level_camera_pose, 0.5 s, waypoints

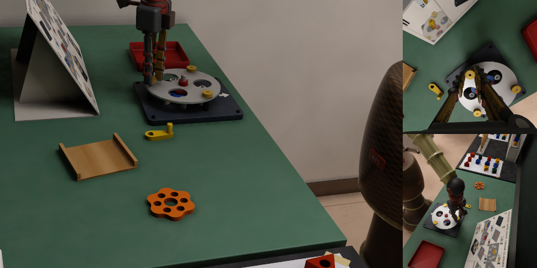R -69 608 1294, 0 100 0, 35 0 94, 23. Camera 693, 4 51 86, 100 -9 0
R483652573500600500535500594023

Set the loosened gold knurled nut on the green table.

R485646573501600500543500590013
